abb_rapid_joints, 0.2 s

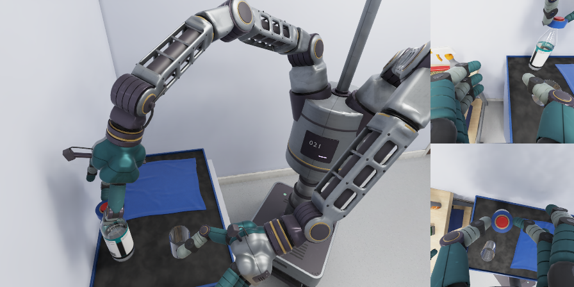R joints 12 58 13 48 131 -58 -46, 1002 -414 253, 30 -22 -93, -55 -83 2, 56, tips 0 -44 232, 37 124 232, 0 40 234, -37 125 232. L joints -5 67 -4 79 117 30 -66, 1000 -128 162, 64 -64 -43, -70 -71 0, 110, tips 0 71 232, 37 -68 235, 0 -68 235, -37 -68 235. Torso joints 306. Camera 1224 85 834, -67 -42 -61, -55 84 2
T_ROB_R: MoveAbsJ [11.6,58.4,12.7,48.3,131.5,-58.1,-46.2], vmax, fine, tool0;
T_ROB_R: g_MoveTo 56.5;
T_ROB_R: Set_thumb [0.0,-44.3,231.6];
T_ROB_R: Set_index [36.8,124.1,231.9];
T_ROB_R: Set_middle [0.0,40.5,234.4];
T_ROB_R: Set_ring [-36.8,124.5,232.2];
T_ROB_L: MoveAbsJ [-5.4,67.4,-4.0,78.6,116.7,29.9,-66.0], vmax, fine, tool0;
T_ROB_L: g_MoveTo 110.2;
T_ROB_L: Set_thumb [0.0,70.8,231.6];
T_ROB_L: Set_index [36.8,-67.7,234.8];
T_ROB_L: Set_middle [0.0,-67.7,234.5];
T_ROB_L: Set_ring [-36.8,-67.7,234.6];
Set_torso [305.8];

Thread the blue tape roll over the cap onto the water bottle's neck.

T_ROB_R: MoveAbsJ [11.7,58.8,12.7,48.3,131.3,-57.7,-46.0], vmax, fine, tool0;
T_ROB_R: g_MoveTo 41.8;
T_ROB_R: Set_thumb [0.0,-37.4,230.7];
T_ROB_R: Set_index [36.9,123.8,232.0];
T_ROB_R: Set_middle [0.0,30.9,232.2];
T_ROB_R: Set_ring [-36.9,124.2,232.4];
T_ROB_L: g_MoveTo 111.0;
T_ROB_L: Set_thumb [0.0,70.9,231.5];
T_ROB_L: Set_index [36.9,-68.0,234.8];
T_ROB_L: Set_middle [0.0,-67.4,234.5];
T_ROB_L: Set_ring [-36.9,-68.0,234.6];
